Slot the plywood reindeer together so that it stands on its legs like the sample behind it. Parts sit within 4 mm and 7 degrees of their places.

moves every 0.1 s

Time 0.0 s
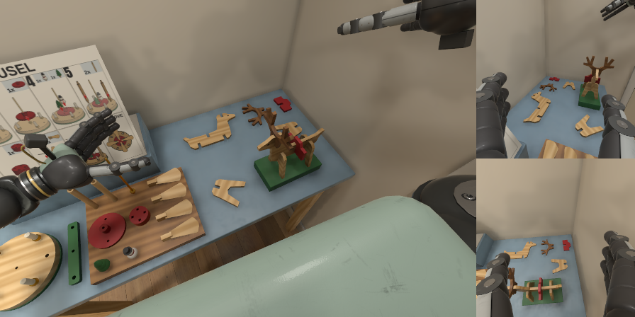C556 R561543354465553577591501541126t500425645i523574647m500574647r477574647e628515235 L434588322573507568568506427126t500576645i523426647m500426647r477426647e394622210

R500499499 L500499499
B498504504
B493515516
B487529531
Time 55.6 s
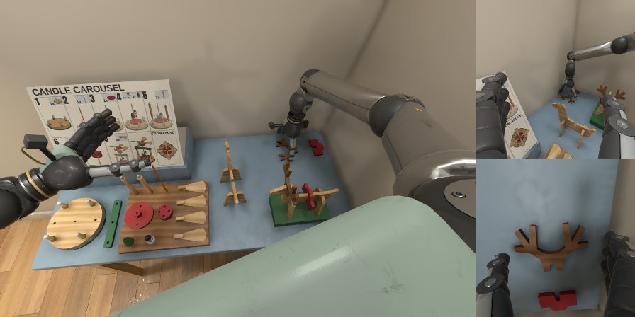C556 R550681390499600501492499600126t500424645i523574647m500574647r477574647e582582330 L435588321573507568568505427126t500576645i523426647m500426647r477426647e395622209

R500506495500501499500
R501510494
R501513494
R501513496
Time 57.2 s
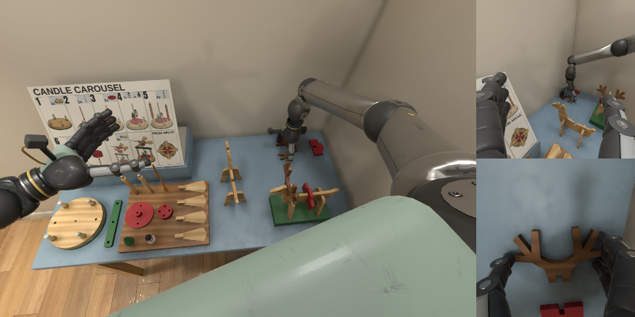C556 R550688390500600501493499600119t500433646i523562648m500570646r477561648e581585330 L435589321573507568568505427126t500576645i523426647m500426647r477426647e395622210

Rt500534502m500472504
Rm500471504
Rt500535501i500486501r500488501
R502502497
R501496497499500501500
R498486498499501503500t500533501i500484502m500468504r500493501
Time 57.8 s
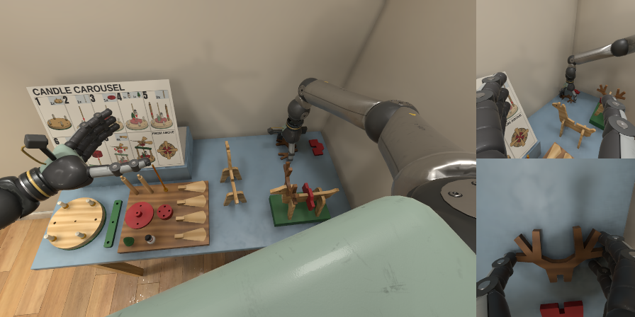C556 R551688389500600501493499600119t500435646i523563647m500571645r477556649e582585329 L435589321573507568568505427126t500576645i523426647m500426647r477426647e395622209

R493475498499501505500t500528502i500485503m500469505r500495501e509488502
R483466497497501510500t500524502i500487502m500476504r500499500
R473462495495502515500t500521502i500489502m500478504r500501500
R464461496494503519500t500519502i500490502m500476505r500503500
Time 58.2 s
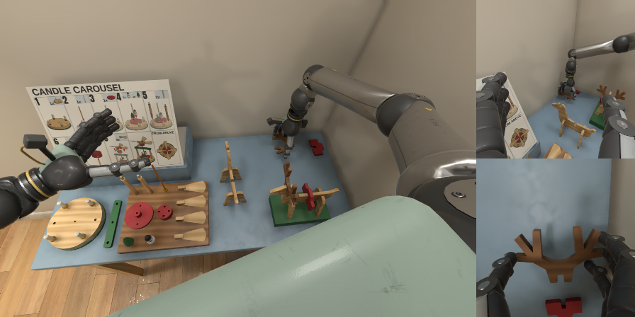C556 R543675388486599497495502600119t500435646i523564647m500572645r477550649e586580329 L435588321573507568568505427126t500576645i523426647m500426647r477426647e395622209

R458461496493503523500t500517502i500491502r500504500e502488504
R455462496492503525500t500516503i500492502m500474505r500504500e501485505
R455461495492503525500m500475505e500492502
R455461495493503525500i500493501e498501501
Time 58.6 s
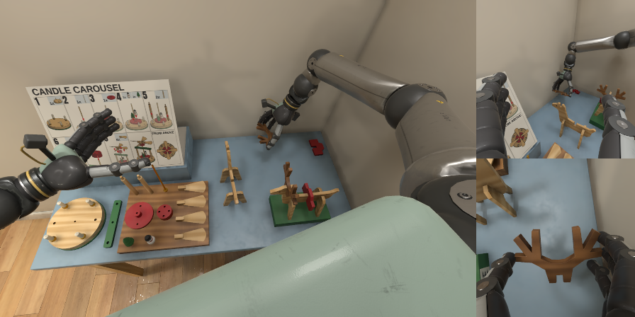C556 R523658386452587489497511599119t500433646i523562648m500570646r477554649e588575330 L435588321573507568568505427126t500576645i523426647m500426647r477426647e395622209

R455462494493503526500t500520503e497506500
R454463494492503526500t500522503i500493501m500475504r500499500
R453463495492503525500t500523503r500498500
R454465493493504524500t500525502i500491501m500473504r500496500
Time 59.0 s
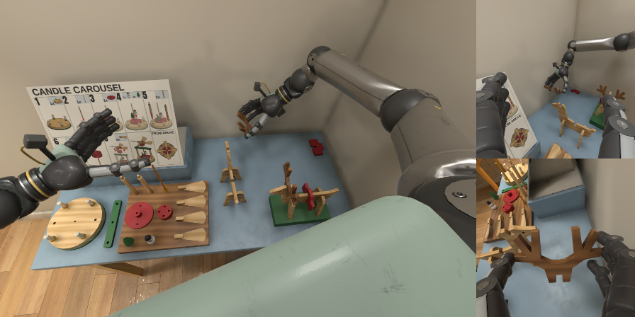C556 R503641384424562483495521598119t500433646i523562648m500570646r477554649e586579329 L435588321573507568568505427126t500576645i523426647m500426647r477426647e395622209

R452466490494505523500t500524502
R452470485495507518500
R452473480496510513500t500522502i500492501m500475504r500500499
R453477471497512508500t500520502i500493501m500479504r500502499
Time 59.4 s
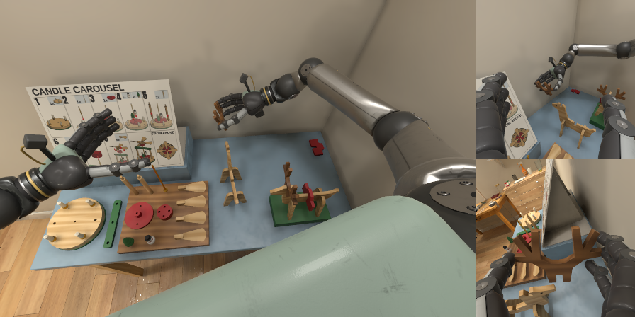C556 R481628379408538488499528596119t500433645i523562647m500570646r477551649e587590323 L435588321573507568568505427126t500576645i523426647m500426647r477426647e395622209

R456479465498514504500t500518503i500494501
R459479459499516500500t500515503i500495501m500480504r500504500
R464479456500517498500t500513502i500496501m500481504r500504500
R474479455502518497500t500512502m500482504r500504500
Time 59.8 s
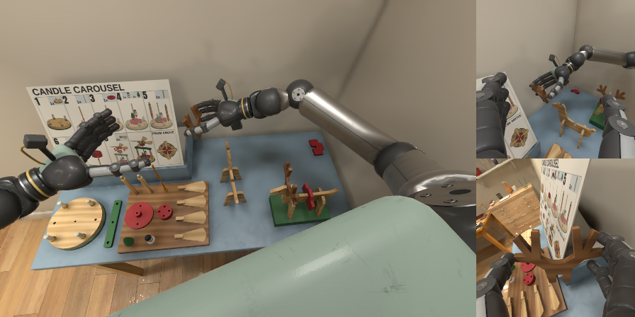C556 R463619363408537508520530593120t500433645i523562647m500570646r477554649e589602312 L435588321573507568568505427126t500576645i523426647m500426647r477426647e395622209

R484479457504520496500t500512502i500497500m500478504
R498480462506523496500t500514503i500496501m500476504
R509483467507524497500t500516503i500495501m500475504r500499500
R515490478507521498500m500477504
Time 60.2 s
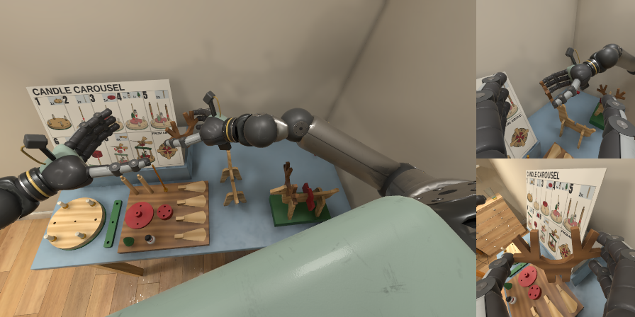C556 R461612349416540536547522585120t500432645i523562647m500569646r477556649e592610302 L435588321573507568568505427126t500576645i523426647m500426647r477426647e395622209

R516496489507516499500t500518503
R515499494506514499500m500477504r500499500
R514501496506514499500
R513505499507513500500
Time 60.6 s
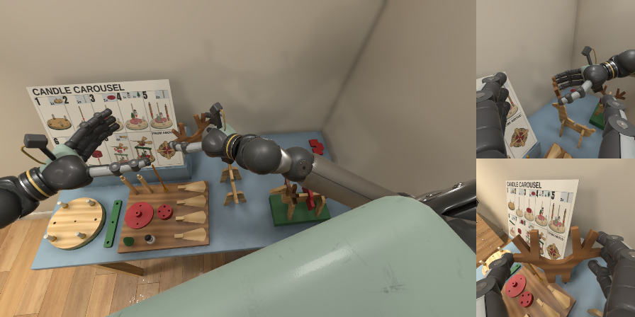C556 R468610344430537561569514571119t500432645i523561647m500569646r477555649e590619286 L435588321573507568568505427126t500576645i523426647m500426647r477426647e395622209

R515510502507513501500t500517503i500497500e478527448
R515511504508514501500e475522453
R516512506509515501500e472519455
R521517510511520501500e470516452
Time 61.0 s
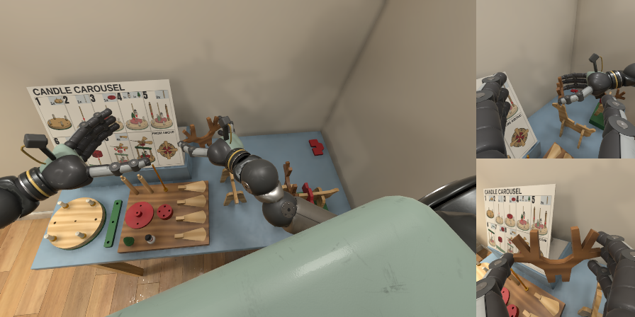C556 R475614346443529577582508557119t500432645i523561647m500569646r477555649e582628266 L435588321573507568568505427126t500576645i523426647m500426647r477426647e395622210

R526522513513524501500t500516503m500480504r500501500
R525524513514523501500t500515503i500498501m500481504
R521524513514520501500
R516523512513516501500m500478504
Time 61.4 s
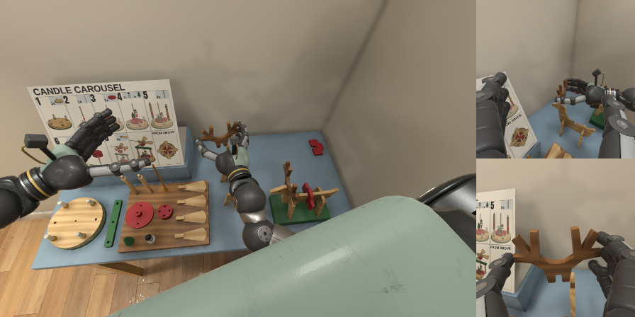C556 R486624353471512595596502529120t500432645i523562647m500569646r477556649e572632252 L435588321573507568568505427126t500576645i523426647m500426647r477426647e395622210

R511520509510512501500
R507514506507507500500t500517503i500496501m500476504r500499500
R504508503505504500500t500518503
R503503501i500496500
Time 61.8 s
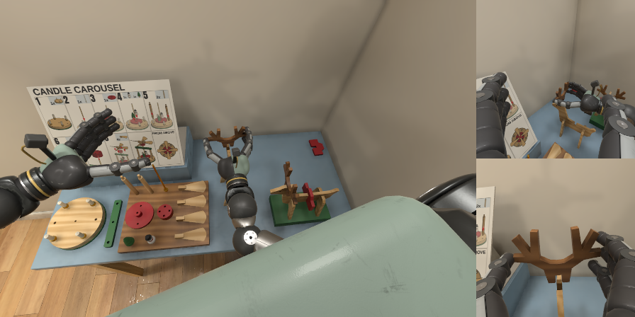C556 R489630355482500598598500518119t500432645i523562647m500569646r477555649e568633250 L435589321573507568568505427126t500576645i523426647m500426647r477426647e395622210

hold
hold
hold
Rt500516503i500498501m500479504
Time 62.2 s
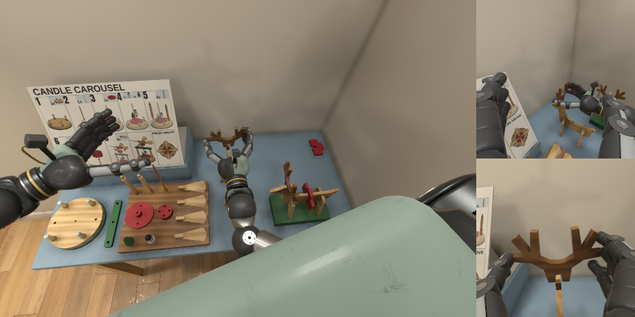C556 R489631356483500599599500517119t500432645i523561647m500569646r477555649e567633250 L435589321573507568568505427126t500576645i523426647m500426647r477426647e395622210

Rm500480504r500501500
R502500500t500515503
Rm500478504
Ri500497500m500477504
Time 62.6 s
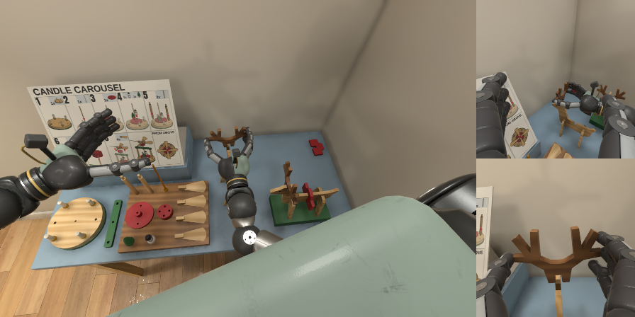C556 R490631356483500599599500517120t500432645i523562647m500569646r477556649e568633250 L435589321573507568568505427126t500576645i523426647m500426647r477426647e395622210

Rt500517503m500476504r500499500
hold
R501500500
R500501500m500477504
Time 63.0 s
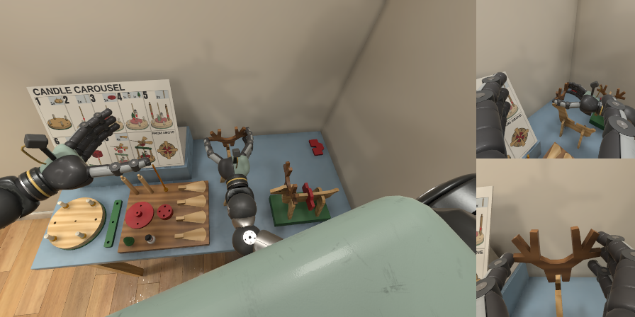C556 R490631356483500599599500517119t500432645i523562647m500569646r477555649e568633250 L435589321573507568568505427126t500576645i523426647m500426647r477426647e395622210

R500503499499500500500t500516503m500479504
R500504499498500500500
R500504499t500514503i500498501r500501500
R500504500499499500500
